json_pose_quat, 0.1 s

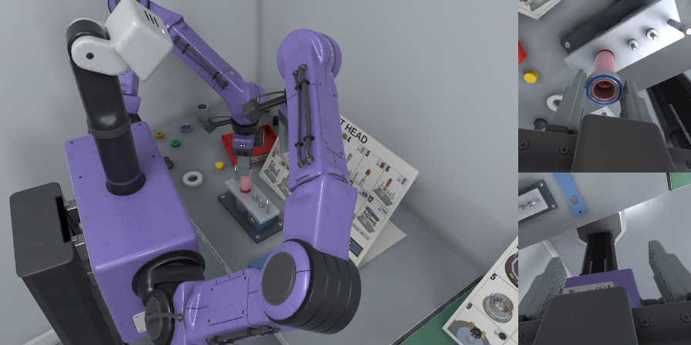R 341 -110 444, 0 0 -100, 0 -100 0, 94. L 358 199 169, -2 1 -100, -51 -86 0, 40. Base. Camera 24 -636 1014, 29 65 -70, 91 -41 0
{"right": {"position": [0.341, -0.110, 0.444], "rotation": [0.000, -1.000, -0.001, -0.001], "gripper": 0.094}, "left": {"position": [0.358, 0.199, 0.169], "rotation": [0.002, -0.964, 0.267, 0.012], "gripper": 0.040}, "base": [0.000, 0.000, 0.000]}

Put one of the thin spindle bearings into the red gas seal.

{"left": {"position": [0.358, 0.199, 0.134], "gripper": 0.030}}
